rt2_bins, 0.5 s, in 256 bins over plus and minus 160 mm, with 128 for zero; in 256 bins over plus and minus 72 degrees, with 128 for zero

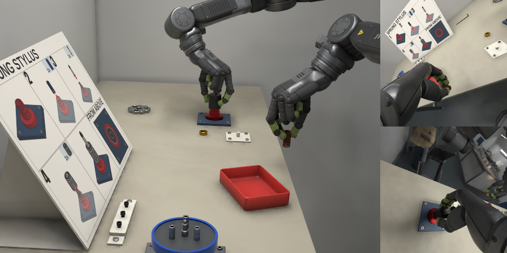R 505 -201 62, 0 0 -100, -85 52 0, 26, tips 15 25 124, 24 66 125, 6 66 125, -10 42 56, -22 42 51. L 413 142 91, 0 0 -100, -100 0 0, 7, tips 15 -35 124, 24 -56 125, 6 -59 125, -10 -43 56, -22 -42 51. Base. Camera 729 1066 427, -12 -94 -33, -99 11 3

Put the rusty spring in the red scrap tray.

0 128 128 128 128 129 83 226 128 128 128 128 128 128 128 128 128 128 128 128 128 128 128 128 128 128 128 128 128 255 128 128 128 128 128 128 128 128 128 128 128 128 128 128 128 128 128 128
